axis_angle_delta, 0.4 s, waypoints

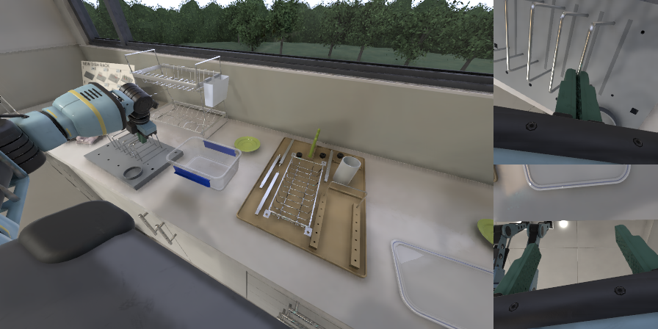R 354 -381 1108, 0 0 -100, 20 -98 0, 90. L 491 678 959, 2 44 -90, -4 -89 -45, 3. Base. Head 26 43. Camera 173 37 1349, 65 33 -68, 45 -90 0

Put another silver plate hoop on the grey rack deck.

right position: -0.1 -0.1 0.0
left position: 0.0 0.0 -0.6; gripper: 0.0
base: 0.0 0.0 0.0
head: 0.6 0.0
